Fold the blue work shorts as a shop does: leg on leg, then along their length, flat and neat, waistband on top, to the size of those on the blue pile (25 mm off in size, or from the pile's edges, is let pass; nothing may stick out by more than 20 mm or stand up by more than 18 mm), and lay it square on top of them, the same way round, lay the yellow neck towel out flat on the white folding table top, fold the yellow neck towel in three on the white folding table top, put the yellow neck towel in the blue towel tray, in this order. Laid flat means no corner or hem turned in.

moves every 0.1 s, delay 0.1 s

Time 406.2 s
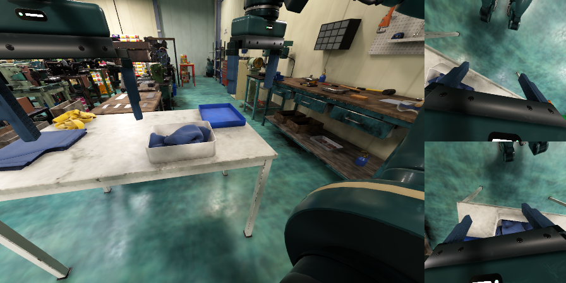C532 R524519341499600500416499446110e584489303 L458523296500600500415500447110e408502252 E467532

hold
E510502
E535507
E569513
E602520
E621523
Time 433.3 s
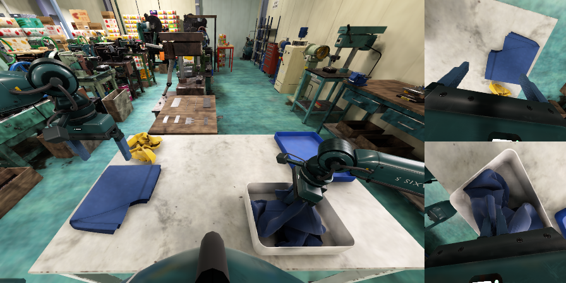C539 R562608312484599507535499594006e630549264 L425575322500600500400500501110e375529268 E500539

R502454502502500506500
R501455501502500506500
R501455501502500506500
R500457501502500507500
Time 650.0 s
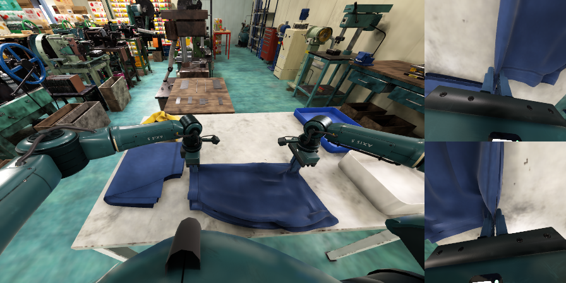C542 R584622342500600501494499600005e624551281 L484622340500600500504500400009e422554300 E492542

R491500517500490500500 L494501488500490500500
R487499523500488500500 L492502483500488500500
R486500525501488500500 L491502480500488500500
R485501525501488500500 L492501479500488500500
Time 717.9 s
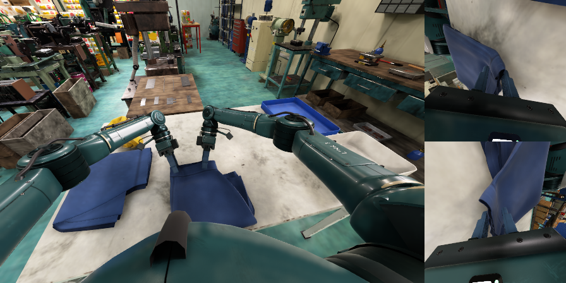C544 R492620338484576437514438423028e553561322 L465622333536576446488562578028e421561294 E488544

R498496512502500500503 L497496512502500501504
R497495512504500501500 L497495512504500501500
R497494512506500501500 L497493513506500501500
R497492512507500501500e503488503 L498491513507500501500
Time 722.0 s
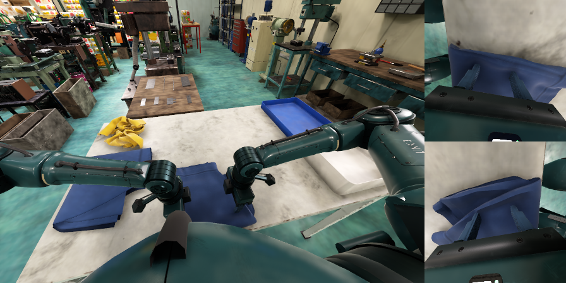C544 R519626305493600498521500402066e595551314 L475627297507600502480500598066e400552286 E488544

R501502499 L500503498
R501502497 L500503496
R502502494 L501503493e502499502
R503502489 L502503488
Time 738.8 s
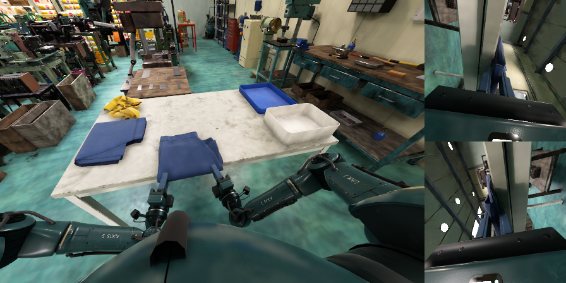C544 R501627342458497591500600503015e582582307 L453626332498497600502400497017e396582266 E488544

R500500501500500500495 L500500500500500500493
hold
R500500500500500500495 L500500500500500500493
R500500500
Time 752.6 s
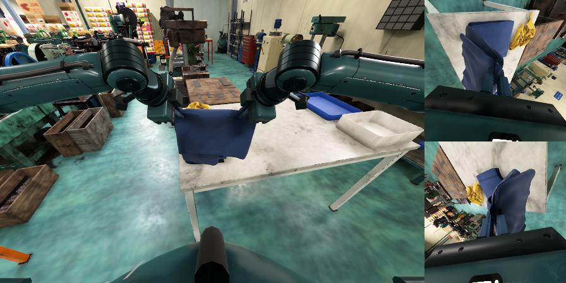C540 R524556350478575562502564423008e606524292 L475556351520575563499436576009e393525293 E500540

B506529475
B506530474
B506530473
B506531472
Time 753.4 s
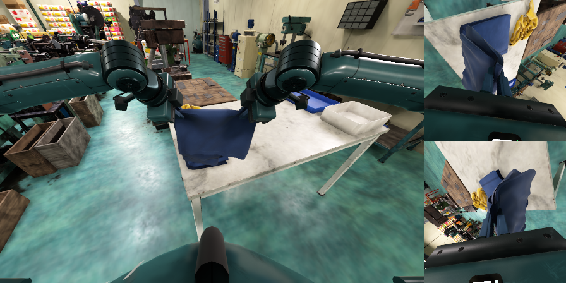C540 R524556350478575562502564423008e606524292 L475556351520575563500436577009e393525294 E500540

B508537467
B508538467
B508538467
B508539467
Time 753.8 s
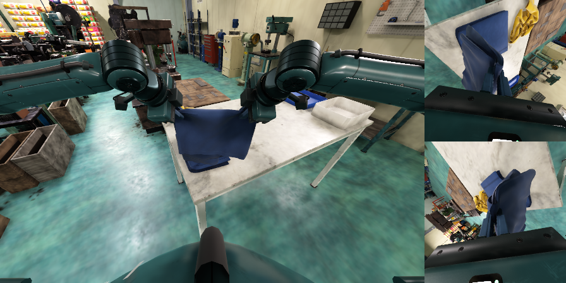C540 R524556350478575562502564423008e607524293 L475556351520575563499436577009e394525292 E500540

B508539466
B509540464
B509540464
B509541464
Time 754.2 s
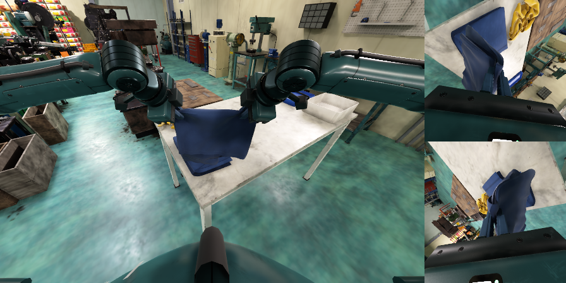C540 R524556350478575562502564423008e606524292 L475556351520575563499436577009e393525294 E500540

B509541464
B509542464
B509543463
B509542463
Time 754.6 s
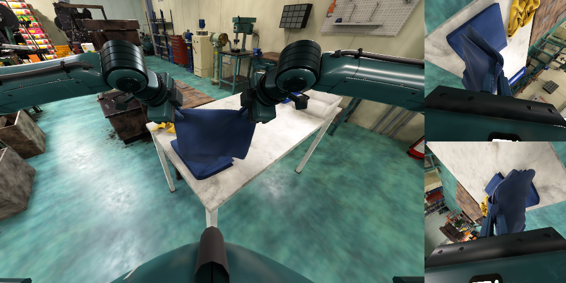C540 R524556350478575562502564423008e606524292 L475556351520575563499436577009e393525294 E500540

B509542463
B509542463
B509544462
B510544462
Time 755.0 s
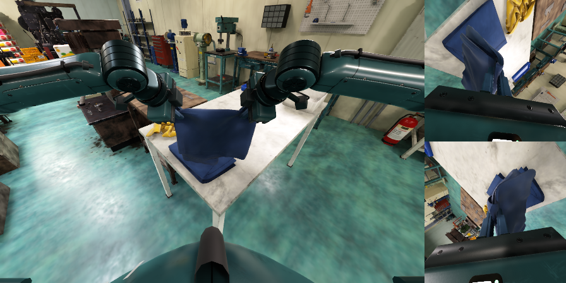C540 R524556350478575562502564423008e607524293 L475556351520575563500436577009e394525292 E500540

B510543462
B509543463
B509542463
B509543463
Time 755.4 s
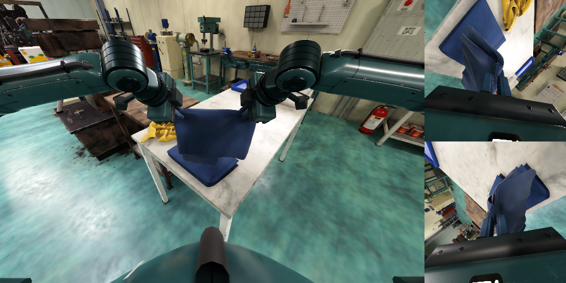C540 R524556350478575562502564423008e607524293 L475556351520575563499436577009e394525292 E500540

B509543462
B509542463
B509541464
B509541464
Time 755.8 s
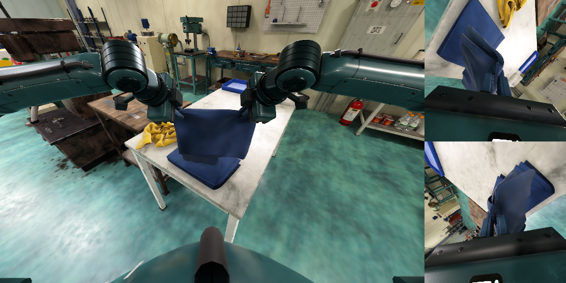C540 R524556350478575562502564423008e607524293 L475556351520575563499436577009e394525292 E500540

B509541464
B509541464
B508540466
B508539466
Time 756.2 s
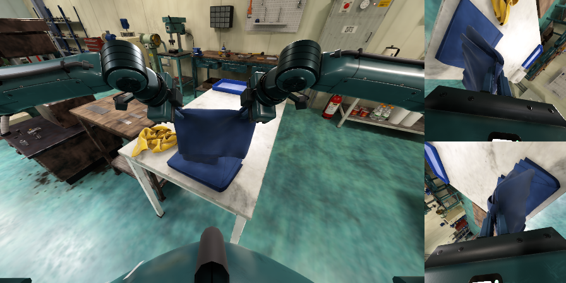C540 R524556350478575562502564423008e607524293 L475556351520575563499436577009e394525292 E500540

B508539466
B509538467
B508537468
B508536468
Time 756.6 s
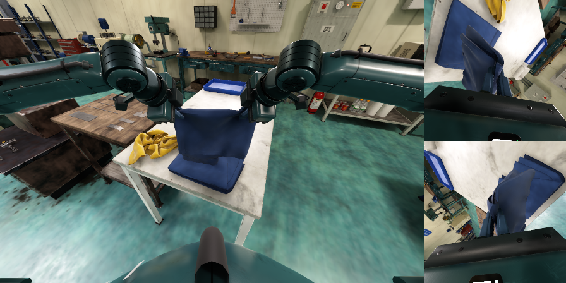C540 R524556350478575562502564423008e606524292 L475556351520575563499436577009e393525294 E500540

B507536468
B507535469
B507534471
B507532472
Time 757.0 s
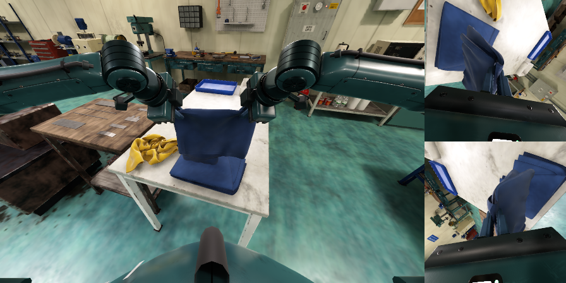C540 R524556350478575562502564423008e607524293 L475556351520575563499436577009e394525292 E500540

B507531473
B506530474
B506530474
B506529475
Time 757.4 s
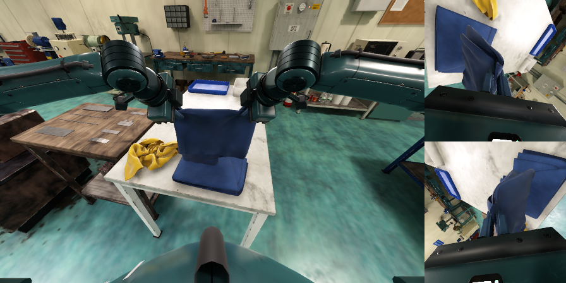C540 R524556350478575562502564423008e607524293 L475556351520575563499436577009e394525292 E500540

B506528476
B505526477
B505524478
B505523479
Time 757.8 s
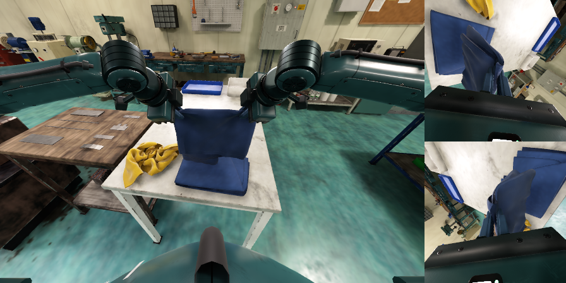C540 R524556350478575562502564423008e606524292 L475556351520575563499436577009e394525293 E500540

B504522481
B504521482
B504520483
B504518484
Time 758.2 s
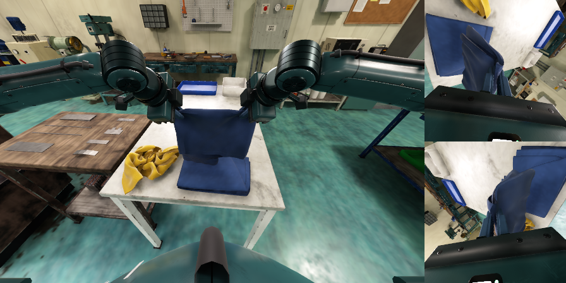C540 R524556350478575562502564423008e607524293 L475556351520575563499436577009e394525292 E500540

B503517485
B503515487
B502514488
B502513490
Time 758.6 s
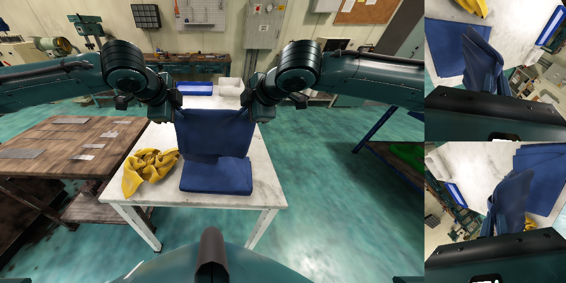C540 R524556350478575562502564423008e607524293 L475556351520575563499436577009e394525292 E500540

B502511491
B502509492
B502507493
B501506494
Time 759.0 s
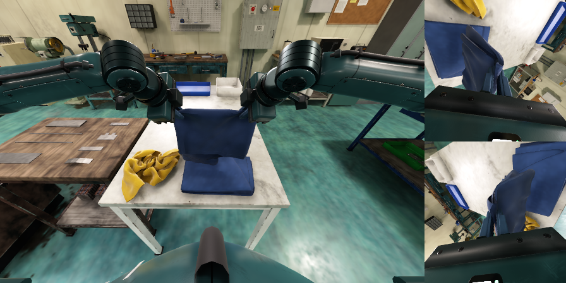C540 R524556350478575562502564423008e607524293 L475556351520575563499436577009e394525292 E500540

B501505496
B500504497
hold
hold
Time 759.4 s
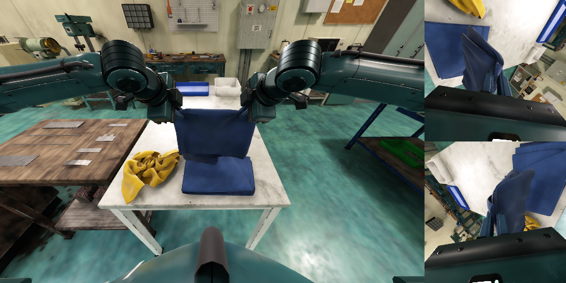C540 R524556350478575562502564423008e607524293 L475556351520575563499436577009e394525292 E500540

hold
hold
hold
hold
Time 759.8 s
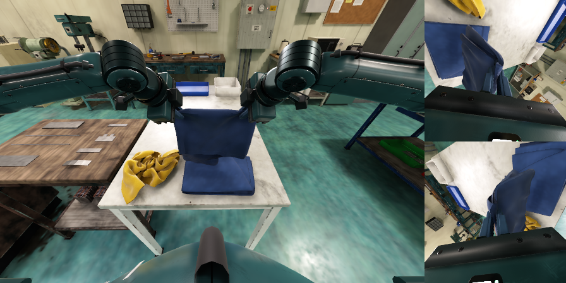C540 R524556350478575562502564423008e607524293 L475556351520575563499436577009e394525292 E500540

hold
R501499511 L500500511
R501499522501500500500 L500500522501500500500
R501500529 L501501528
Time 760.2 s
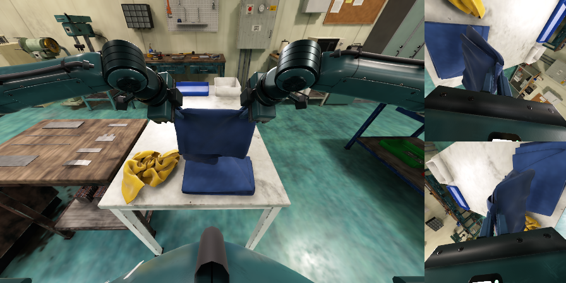C540 R524556352478575562502564423008e607524293 L475556352520575563499436576009e395525293 E500540

R501500528502500500500 L501500527502500500500
R501499527 L501498525
R502499526502500501500 L501498526502499500500
R502499527 L502499527502499500500
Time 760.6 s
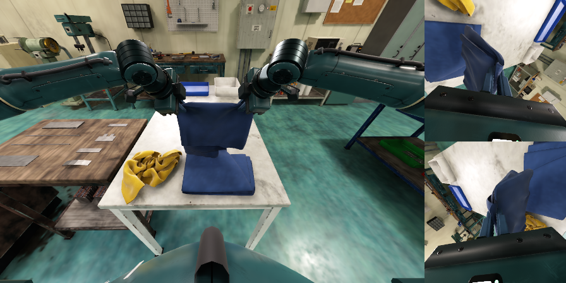C540 R524556363478574563502565424008e603526296 L476556363520574564499434576009e398526295 E500540

R502499527502500500500 L502499527
R501499527e490499506 L501499526502500500500
R501499526502500500500 L500499526e511498507
R501498526 L501499526502500500500
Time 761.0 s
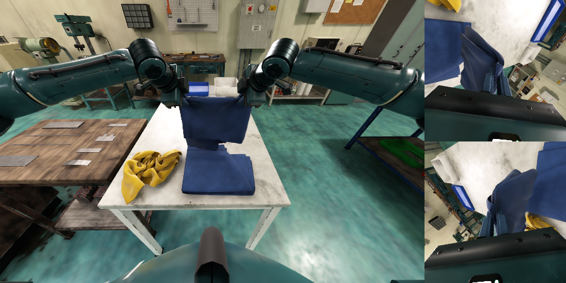C540 R525556375478573564502566425008e600526299 L476556375519573566499433574009e403527299 E500540

R501498526502500500500 L502498526
R501500527 L501501526502499500500
R501500527502500501500 L501499527
R501500527 L501499527
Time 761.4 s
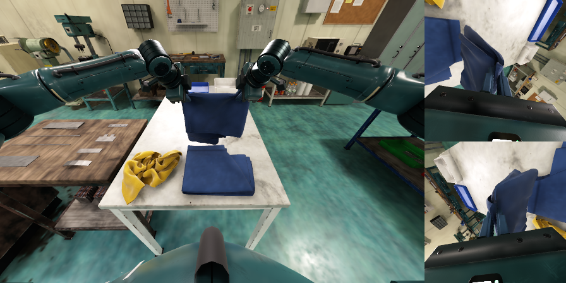C540 R525556386478572566503568426008e595527302 L477557386519572567498432573009e408528302 E500540

R502499527502500500500 L501499526502500501500
R501498527 L501499526
R500499527502500500500 L501499526502500500500
R500499527 L502499526
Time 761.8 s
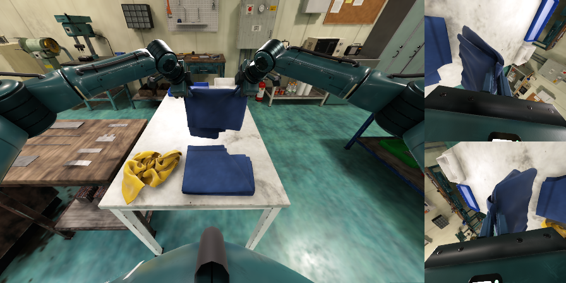C540 R526556396477571567503569428008e588529306 L477557396518571568499431572009e416529306 E500540

R501499527502500500500 L503499525502499500500
R501499517 L502499516
hold
hold
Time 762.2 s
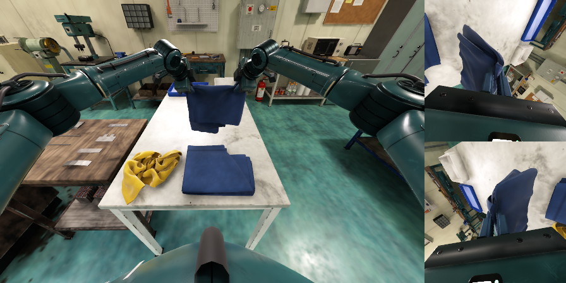C540 R526556407477570568503570429008e580530309 L478557406518570570498430571009e424530308 E500540

hold
hold
hold
hold
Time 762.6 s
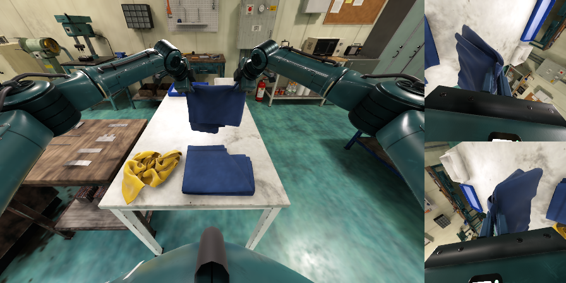C540 R526556408477570568503570429008e580530309 L478557407518569570498429571009e424531309 E500540

R500498499
hold
hold
hold
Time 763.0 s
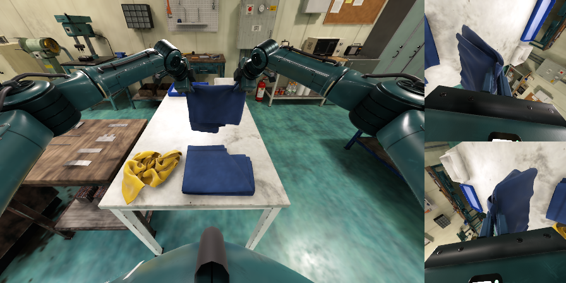C540 R526556407477570568503570429008e580530309 L478557407518569570498429571009e424530309 E500540

hold
R501501499 L500501499
R501508497501500501500 L500507497501500500500
R501516495502500501500 L500514495502500500500
